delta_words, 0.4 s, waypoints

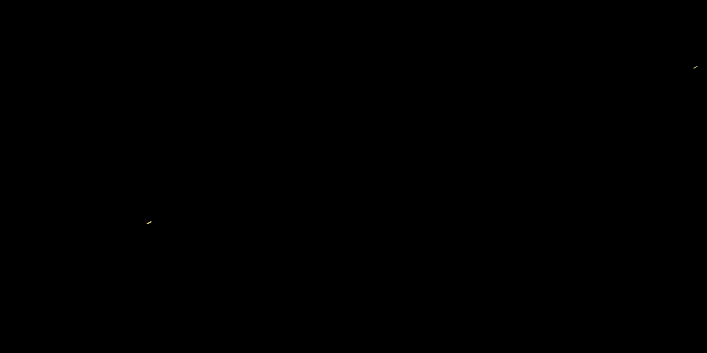R -243 858 1337, -71 0 70, 0 100 0, 0. L -420 592 1083, 0 100 0, 100 0 1, 138. Camera 2070, 5 49 87, 100 -9 0

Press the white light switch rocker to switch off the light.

R right 18 up 1 near 20 tipaway 0 open 40 L up 1 away 1 tipaway 0
